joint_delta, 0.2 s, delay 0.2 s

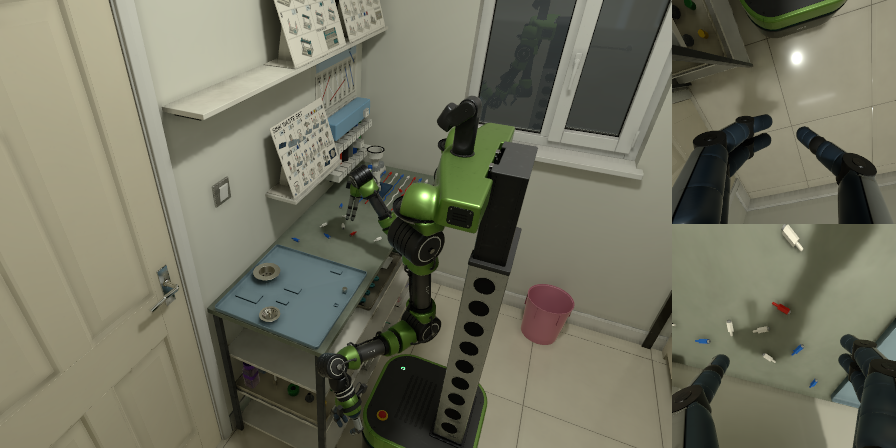R joints 2 14 129 -41 -107 -134, 515 -315 945, 21 -6 -97, -33 94 -13, 121, tips 0 -70 145, 12 68 146, -12 68 147. L joints 58 -17 114 -41 -103 -86, 160 478 675, 0 0 -100, -94 35 0, 26, tips 0 22 146, 12 -21 146, -12 -21 146. Torso joints 518. Base. Camera -163 1215 1980, 37 -74 -56, -90 -44 0

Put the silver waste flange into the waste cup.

R330557376519471483500t500501500i500500500 L500500500500500500499i500500500m500500500 B500500500
